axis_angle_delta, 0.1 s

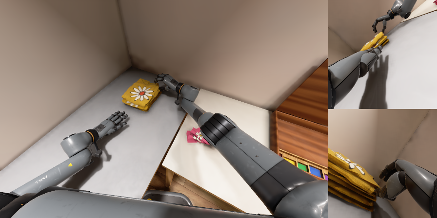R 734 105 855, 40 69 -61, 30 53 79, 32, tips 17 24 123, 26 72 124, 6 73 124, -15 69 121. L 428 301 762, 31 -12 -94, -89 33 -33, 28, tips 59 -103 74, 33 -143 96, 6 -153 101, -22 -145 97. Base. Camera 126 8 1371, 62 7 -78, 11 -99 0

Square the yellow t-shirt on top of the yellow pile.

right position: -0.1 0.0 -0.3; rotation: 0.52 -0.24 0.82 0.1; gripper: 2.6; thumb: -0.1 0.2 0.1; index: 0.0 -0.4 0.0; middle: 0.0 -0.9 0.0; ring: 0.0 -0.5 0.0
left position: 0.0 0.0 0.0; thumb: -0.1 0.0 0.0; index: 0.0 0.0 0.0; middle: 0.0 0.1 0.0; ring: 0.0 0.0 0.0
base: 0.0 0.0 0.0
